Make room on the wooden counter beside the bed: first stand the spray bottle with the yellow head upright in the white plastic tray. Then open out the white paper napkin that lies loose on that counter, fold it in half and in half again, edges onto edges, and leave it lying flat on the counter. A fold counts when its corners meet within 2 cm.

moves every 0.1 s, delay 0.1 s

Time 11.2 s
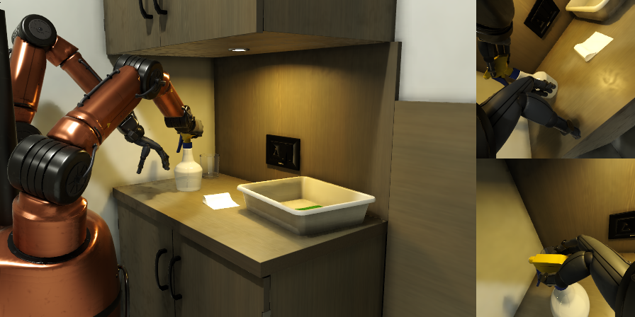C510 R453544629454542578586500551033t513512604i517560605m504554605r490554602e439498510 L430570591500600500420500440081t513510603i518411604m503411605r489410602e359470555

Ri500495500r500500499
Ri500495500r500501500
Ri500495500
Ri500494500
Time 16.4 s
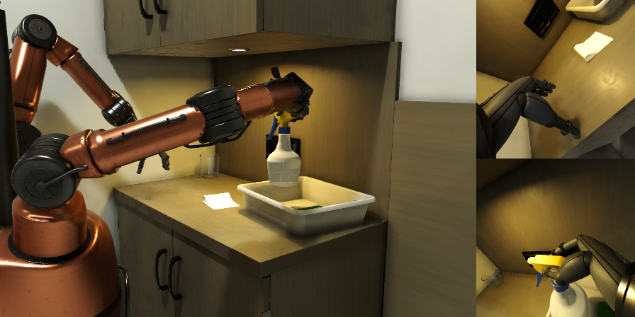C510 R533524565454542578586500551015t513520604i518547605m503548604r490549601e487516455 L430570591500600500420500440081t513510603i518411604m503411605r489410602e359470555

hold
hold
hold
hold
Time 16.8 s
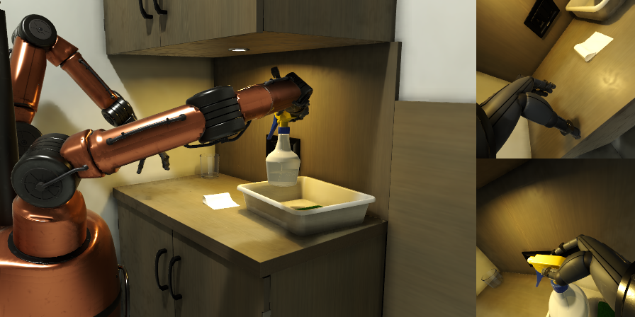C510 R533524565454542578586500551015t513520604i518547605m503548604r490549601e487516455 L430570591500600500420500440081t513510603i518411604m503411605r489410602e359470555

hold
hold
hold
hold
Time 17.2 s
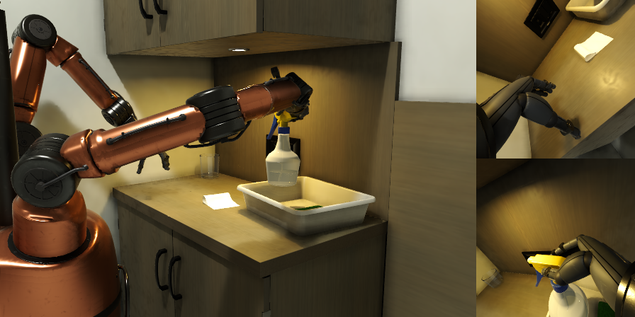C510 R532524565454542578586500551015t513520604i518547605m503548604r490549601e487516455 L430570591500600500420500440081t513510603i518411604m503411605r489410602e359470555

hold
hold
hold
hold
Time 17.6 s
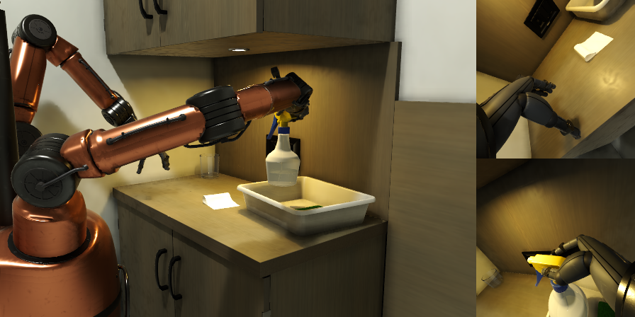C510 R532524565454542578586500551015t513520604i518547605m503548604r490549601e487516455 L430570591500600500420500440081t513510603i518411604m503411605r489410602e359470555

hold
hold
hold
hold
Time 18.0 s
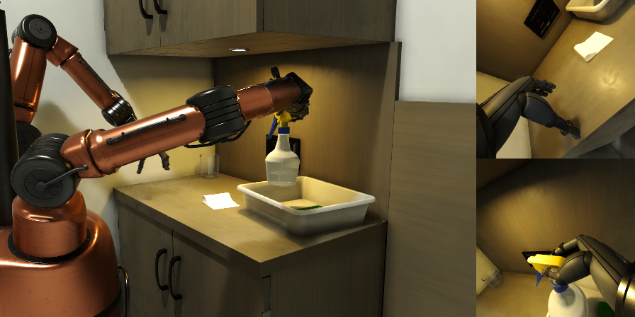C510 R532524565454542578586500551015t513520604i518547605m503548604r490549601e487516455 L430570591500600500420500440081t513510603i518411604m503411605r489410602e359470555

hold
hold
hold
Rt504537483i498475487
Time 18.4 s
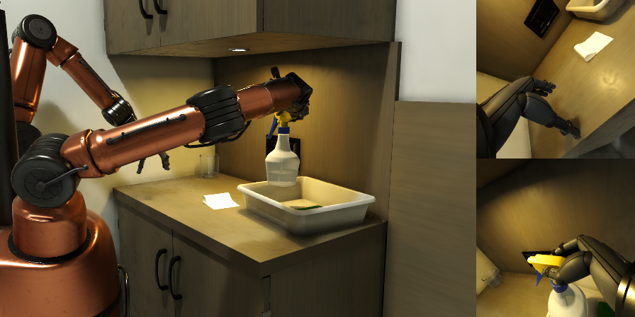C510 R532524565454542578586500551015t513520604i518547605m503548604r490549601e487516455 L430570591500600500420500440081t513510603i518411604m503411605r489410602e359470555

hold
hold
hold
hold
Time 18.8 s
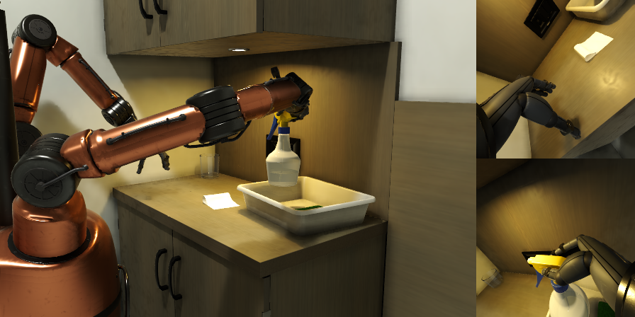C510 R532524565454542578586500551015t513520604i517547605m503548604r490549601e487516455 L430570591500600500420500440081t513510603i518411604m503411605r489410602e359470555

hold
hold
hold
hold
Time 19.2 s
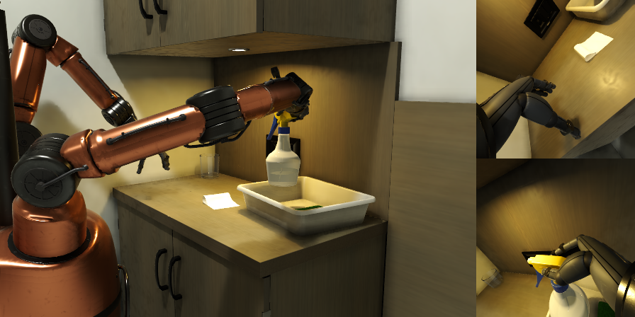C510 R532524565454542578586500551015t513520604i517547605m503548604r490549601e487516455 L430570591500600500420500440081t513510603i518411604m503411605r489410602e359470555

hold
hold
hold
hold
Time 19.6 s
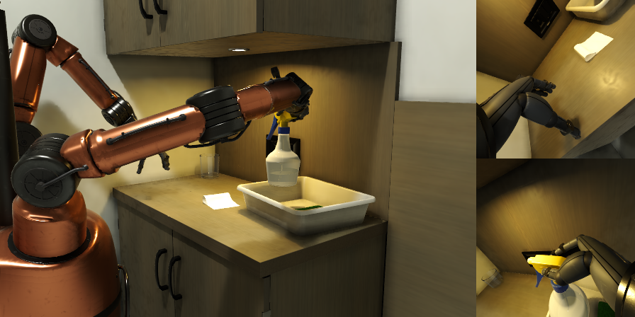C510 R532524565454542578586500551015t513520604i517547605m503548604r490549601e487516455 L430570591500600500420500440081t513510603i518411604m503411605r489410602e359470555

hold
hold
hold
R501515498
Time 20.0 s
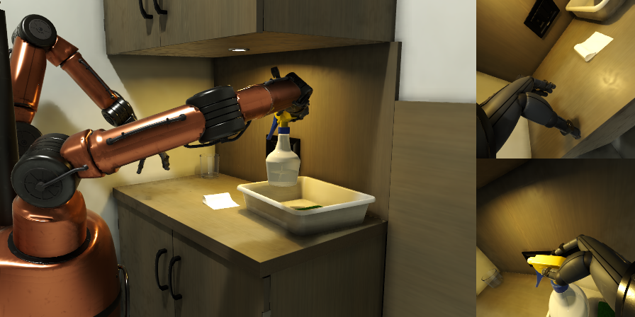C510 R532524565454542578586500551015t513520604i517547605m503548604r490549601e487516455 L430570591500600500420500440081t513510603i518411604m503411605r489410602e359470555

R502530497e507521494
R502535497e507522494
R501530498
R499524499i499475485m501489494r500498500
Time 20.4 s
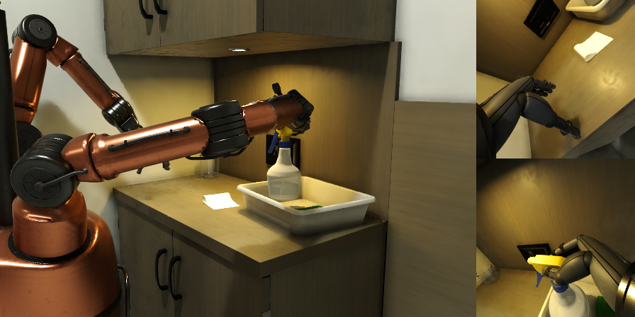C510 R533536565454542578586500551015t513520604i517547605m503548604r490549601e489523453 L430570591500600500420500440081t513510603i518411604m503411605r489410602e359470555

R498517499
R499510499
hold
Ri499476486r500496499
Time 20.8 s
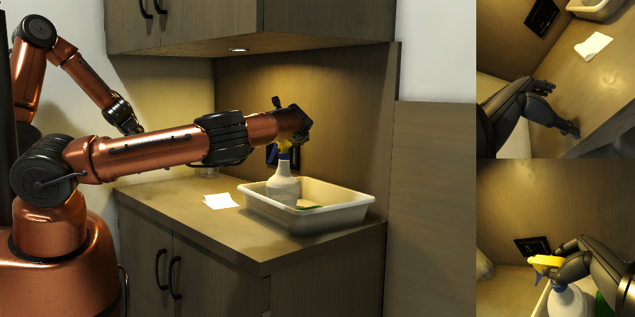C510 R533543564454542578586500551015t512520604i517547605m503548604r490549602e490527451 L430570591500600500420500440081t513510603i518411604m503411605r489410602e359470555

hold
hold
hold
hold
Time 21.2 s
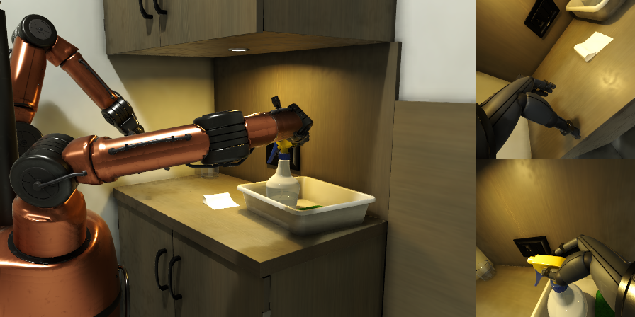C510 R533543564454542578586500551015t512520604i518547605m503548604r489549602e490527451 L430570591500600500420500440081t513510603i518411604m503411605r489410602e359470555

hold
hold
hold
hold
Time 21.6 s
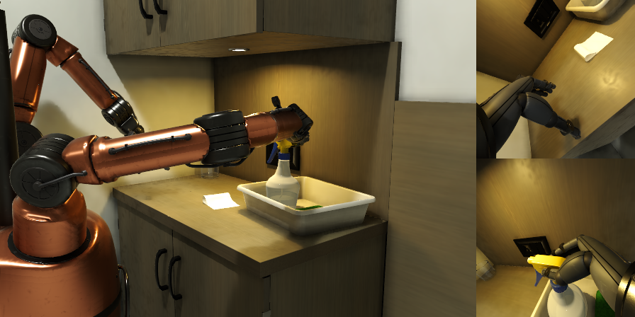C510 R533543564454542578586500551015t512520604i518547605m503548604r489549602e490527451 L430570591500600500420500440081t513510603i518411604m503411605r489410602e359470555

hold
hold
hold
hold
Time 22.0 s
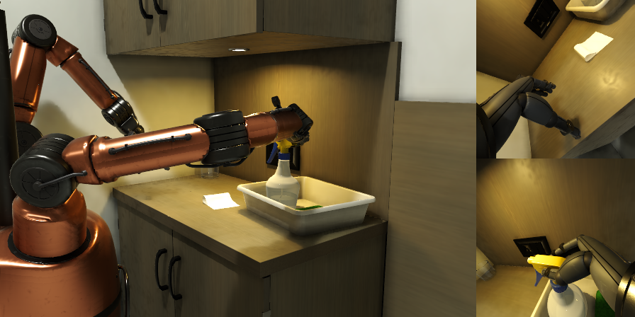C510 R533543564454542578586500551015t512520604i518547605m503548604r489549602e490527451 L430570591500600500420500440081t513510603i518411604m503411605r489410602e359470555

hold
hold
Rt502524492i499484493m500494497r500497499
Rt500504499i500497499m500499499r500499500
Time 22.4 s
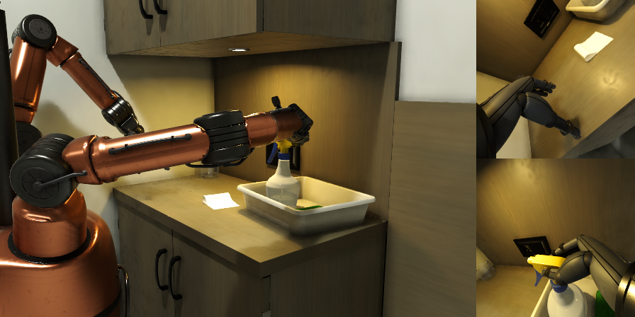C510 R533543564454542578586500551015t512520604i518547605m503548604r489549602e490527451 L430570591500600500420500440081t513510603i518411604m503411605r489410602e359470555

Rt500498500i500502500m500502500r500502500
Rt500497500i500504500m500504500r500504500
Rt501495500i500512500m500509501r500507500
Rt501483499i500523499m500519501r500518500
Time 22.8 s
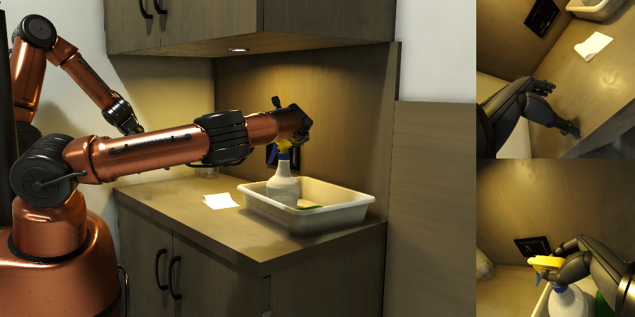C510 R533542564454542578586500551021t512517604i517550605m503551604r489551602e490527451 L430570591500600500420500440081t513510603i518411604m503411605r489410602e359470555

Rt501474499i500532500m500525502r500531500
Rt500482500i500525500m500520501
Rt500492500i500514500m500517500
hold
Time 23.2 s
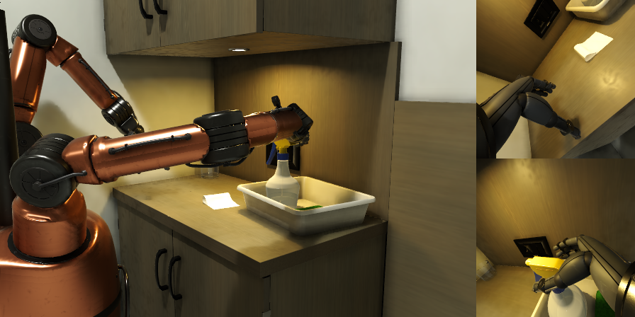C510 R533542564454542578586500551071t513494604i518581606m503575606r489580603e490527451 L430570591500600500420500440081t513510603i518411604m503411605r489410602e359470555

R500500500
hold
R501494497
R506480488
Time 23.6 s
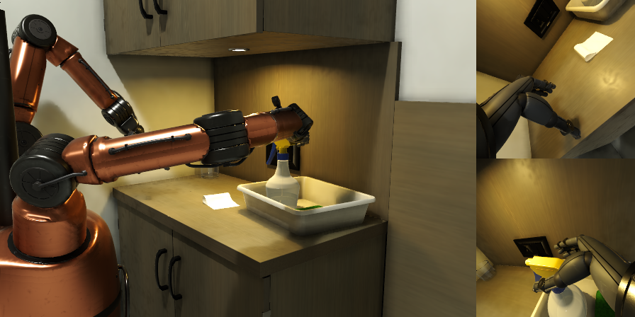C510 R533542564453542578586500551075t513496604i518583605m503583605r489583602e490527451 L430570591500600500420500440081t513510603i518411604m503411605r489410602e359470555

R508468481
R506465477
R497469475
R481478472
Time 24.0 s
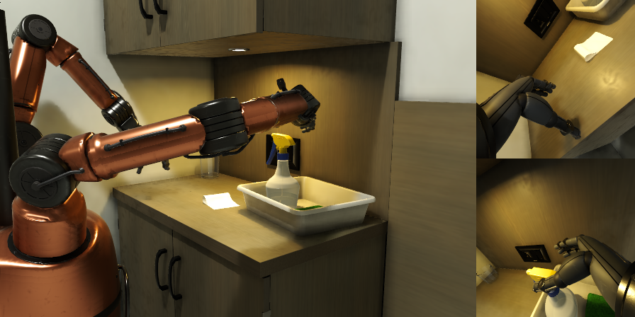C510 R536530556454542578586500551075t513496604i518583605m503583605r489583602e489521448 L430570591500600500420500440081t513510603i518411604m503411605r489410602e359470555

R467487470i500499500
R460495471499499499500e484479455
R460502476495499497500t500503501r500499500e482477464
R463508482490499494500t500508501i500497501m500498500e478469477
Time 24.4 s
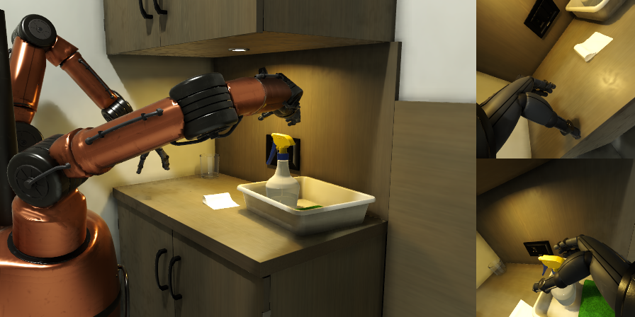C510 R522525544454544577586500551074t513496604i518582606m503583605r489583602e484511430 L430570591500600500420500440081t513510603i518411604m503411605r489410602e359470555

R465512487487498491500t500503500i500499500m501500500r500498500e476463489
R466516490485498490500t500511501i500494501m500497500
R466519491485498490500t500499500i500501500m500499500r500498500
R465520492485498491500t500511501i500495501m500495500
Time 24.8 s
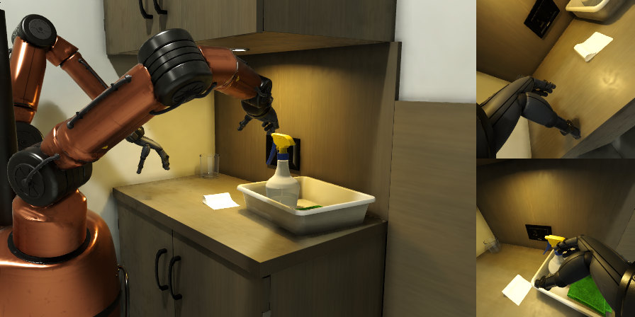C510 R507532538460564566585498553064t513503605i518579606m503581605r489581602e473496424 L430570591500600500420500440081t513510603i518411604m503411605r489410602e359470555

R465520491485498491500t500496499i500502499m500499500r500498500 L508500497500501500500t500498500i500501500m500501500r500504500
R465521491485498490500t500510500i500495500m500496500r500498500 L529502491500502499500t500485503i500508502m500505500
R466522491485498490500t500495499i500501499m500498500r500497500 L547504486500504499500t500496501i500507501r500505500
R468521491485498490500t500499500i500501500m500499500 L553504484499505499500t500495500i500506500m500505500r500505500
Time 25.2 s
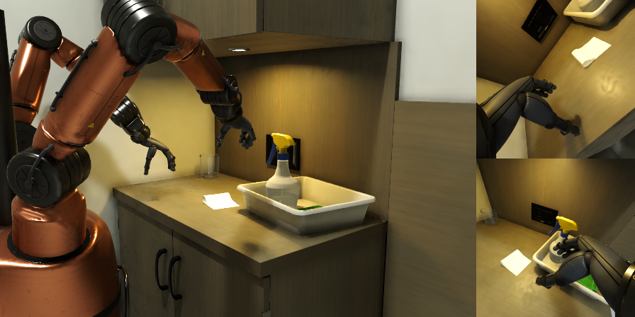C510 R492542533469582549583498556058t513507605i517577606m503578605r489579602e459479429 L438571588501600500419501442077t513504605i518415605m503413605r490414602e362471557

R467521491485499490500t500506499i500496500m500496500r500498500e469478519 L553504484499505499500t500498499i500504500m500505500r500505500
R464520491485499490500t500498500i500502500m500499500e477486514 L552505484500504499500i500504500m500505500r500505500
R465520491485499491500t500508500i500496500m500497500r500498500e486492511 L552505484500504499500t500495500i500505500m500511500r500510500
R465521492485499490500t500496500i500502500m500499500e493495511 L552505484500505498500t500494500m500505500r500505500
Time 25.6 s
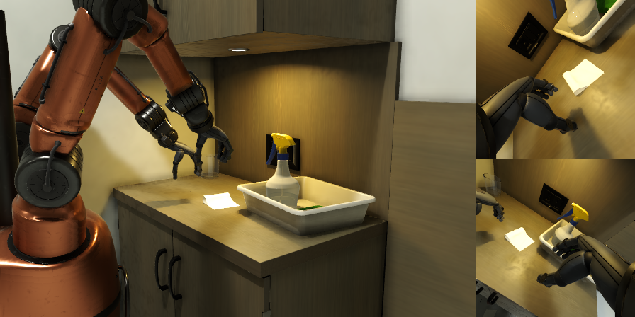C510 R477551528482594528582499558055t513508605i517576606m503575605r489577602e446469437 L461573581501600499415501448067t513500604i518421606m503419605r490419602e378476561

R465521493485498490500t500508499i500496500m500497500r500497500 L551505486500505498500t500494500i500510500m500511500r500511500
R464520493485498490500t500495499i500501499m500499500r500498500 L551505486499505499500t500495500i500505500m500505500r500505500
R470517493487499492500i500499499 L544504489499504499500t500495500i500505500m500505500r500505500
R484509497493499496500i500499500 L524502494t500495500i500503500m500503500r500503500
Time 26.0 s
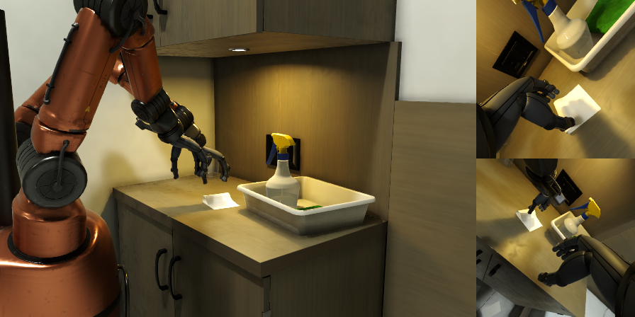C510 R463560524496600507580499560052t513510605i517575606m503573605r489574602e444468443 L483576575502600497411501454052t513494604i518430605m503429605r490429602e394485563

R495503499i500499500 Lm500502500
Ri500499500 Lt501484498i500509499m500505499
R500500500500500500500 Lt500496500i500503500m500502500
Lt500501500i500499500m500501500
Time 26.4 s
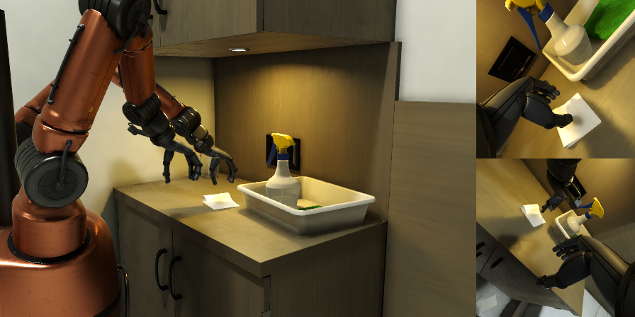C510 R460562524498600503580500560056t513505604i517574605m503573605r489574602e445468446 L486576574503600497411502455038t513484604i518435605m504433605r490432602e398488563

hold
Lm500499500
hold
L499499500
hold
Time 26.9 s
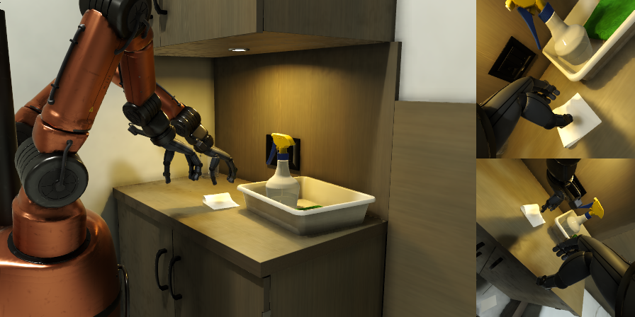C510 R460562524498600503580500560056t513505604i517574605m503573605r489574602e446468446 L486576574503600497411502455044t513489604i518432605m504432605r490432602e398487563

L500499500
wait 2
L499518500
L499535499
L500537498
